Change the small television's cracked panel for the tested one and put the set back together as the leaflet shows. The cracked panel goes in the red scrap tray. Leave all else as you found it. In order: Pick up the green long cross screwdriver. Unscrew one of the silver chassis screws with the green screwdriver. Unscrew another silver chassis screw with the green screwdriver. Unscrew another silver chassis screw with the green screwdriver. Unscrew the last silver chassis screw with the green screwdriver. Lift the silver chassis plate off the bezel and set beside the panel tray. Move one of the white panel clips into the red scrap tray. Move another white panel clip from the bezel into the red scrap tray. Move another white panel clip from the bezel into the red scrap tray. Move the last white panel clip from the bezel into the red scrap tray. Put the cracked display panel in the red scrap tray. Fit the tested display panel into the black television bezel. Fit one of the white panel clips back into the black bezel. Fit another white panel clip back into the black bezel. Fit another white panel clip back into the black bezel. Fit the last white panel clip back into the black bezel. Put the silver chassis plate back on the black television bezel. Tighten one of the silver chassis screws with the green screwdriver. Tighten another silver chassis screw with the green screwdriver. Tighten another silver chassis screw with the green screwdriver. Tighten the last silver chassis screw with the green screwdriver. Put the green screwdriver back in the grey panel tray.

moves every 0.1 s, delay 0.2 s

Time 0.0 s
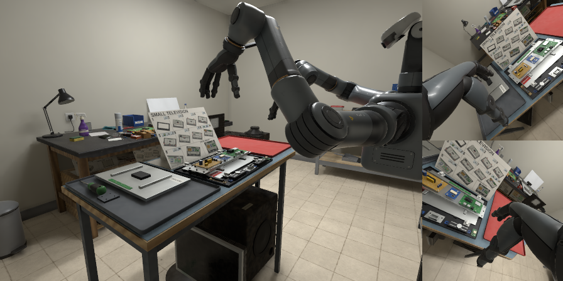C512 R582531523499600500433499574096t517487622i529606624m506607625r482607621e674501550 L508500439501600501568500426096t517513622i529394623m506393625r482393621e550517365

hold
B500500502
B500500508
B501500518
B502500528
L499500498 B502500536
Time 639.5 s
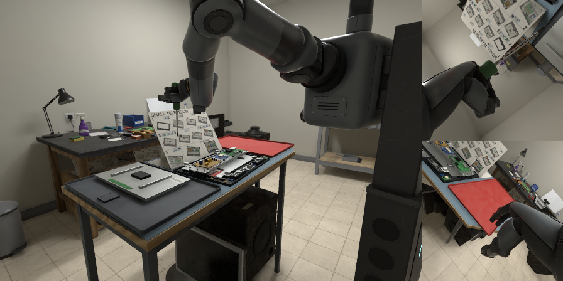C512 R648543591499600499407499536063t516507623i527586625m506586625r484586621e704466510 L447502470401513506492487401000t523465595i524460569m506462566r487462559e502458362

L489471479500513500500
L490474479499511500500
L489476479499510499500
L489476479500511499500
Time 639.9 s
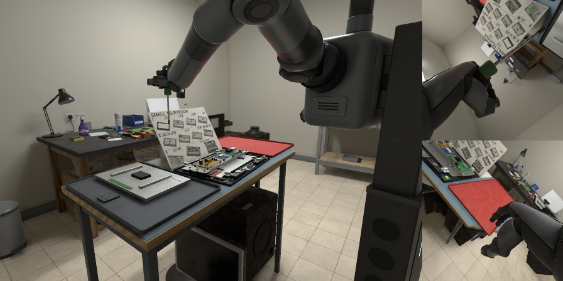C512 R648543591499600499407499536063t516507623i527586625m506586625r484586621e704466510 L442489461404512526473488405000t523465595i524460569m506462566r487462559e517458348

L491478483501510499500
L493482488500508499500
L496488493500505500500
hold
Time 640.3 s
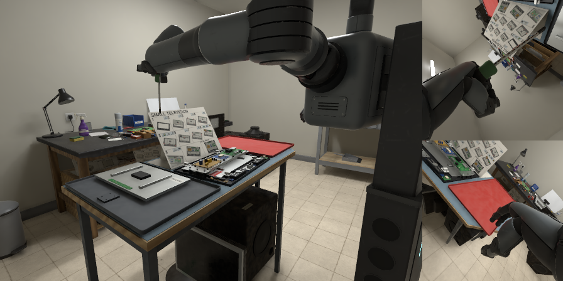C512 R648543591499600500407499536063t516507623i527586625m506586625r484586621e704466510 L438478453409513540458488410000t523465595i524460569m506462566r487462559e523477343

hold
hold
hold
hold
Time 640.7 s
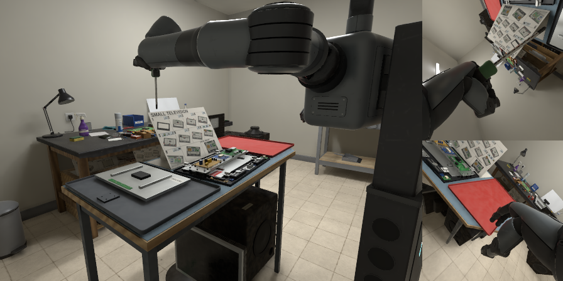C512 R648543591499600499407499536063t516507623i527586625m506586625r484586621e704466510 L438475451411513544454488412000t523465595i524460569m506462566r487462559e523479343

B500500501
B500500507
B500500520
R499500500 L499500499 B500500535
L498500497 B500500548
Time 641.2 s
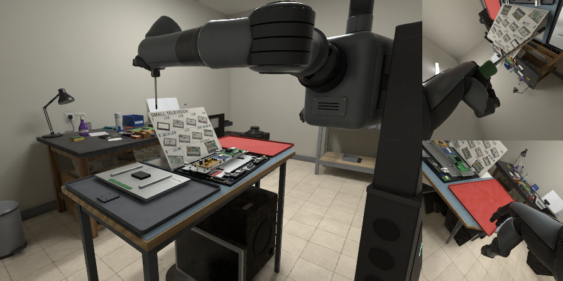C512 R646543592499600499406499535063t516507623i527586625m506586625r484586621e704466511 L437475449411513543455488411000t523465595i524460569m506462566r487462559e523479342

R497499499 B500500558
B500500566
B500500571
L501499499 B500500574
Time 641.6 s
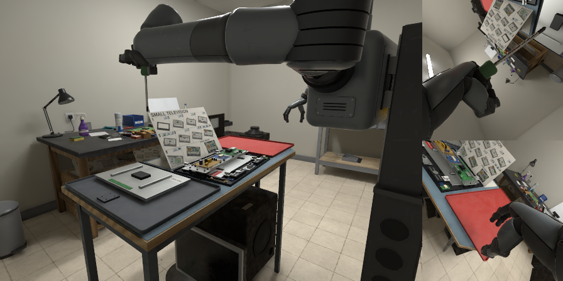C512 R619543595499600499402499520063t516507623i527586625m506586625r484586621e691466522 L435476422405513529469488406000t523465595i524460569m506462566r487462559e534479331

B500500574
B500500572
B500500566
B500500558
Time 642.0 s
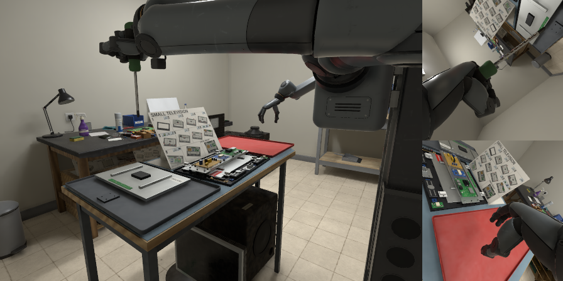C512 R581543592499600499400499498063t516507623i527586625m506586625r484586621e666466537 L439475382401513508491488401000t523465595i524460569m506462566r487462559e556479316

L501500501 B500500547
R501500501 B500500536
L500500502 B500500523
R502500501 L500499502500500499500
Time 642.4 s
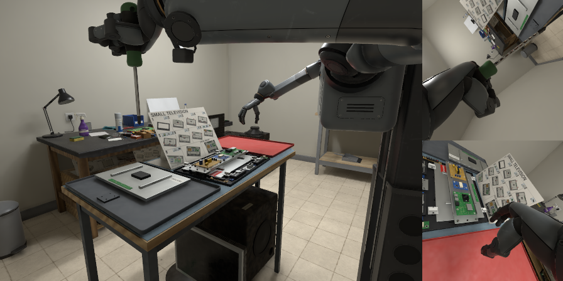C512 R552543584500600499402499481063t516507623i527586625m506586625r484586621e645466544 L448476354401513491507488401000t523465595i524460569m506462566r487462559e576479307

L499499502
hold
hold
R500500500
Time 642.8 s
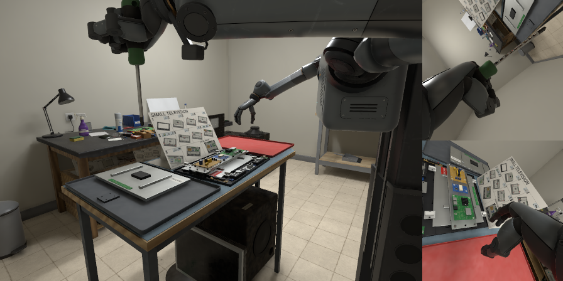C512 R548543582500600499402499479063t516507623i527586625m506586625r484586621e640466545 L449476350402513489510488401000t523465595i524460569m506462566r487462559e580479306

hold
hold
hold
R497500499500501502500
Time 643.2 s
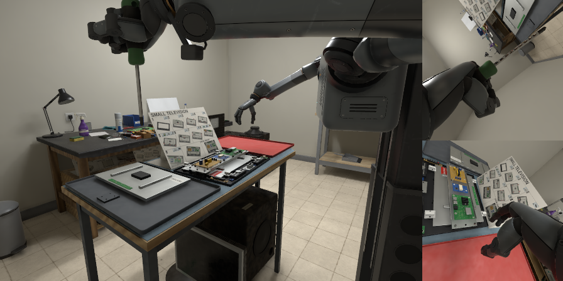C512 R549543582499600499402499479063t516507623i527586625m506586625r484586621e640466545 L449476350402513489510488401000t523465595i524460569m506462566r487462559e580479306

R491499498501501506500
R484497498502502510500e505507500
R479496497502504513500e505508500
R475494497502506515500e508512499
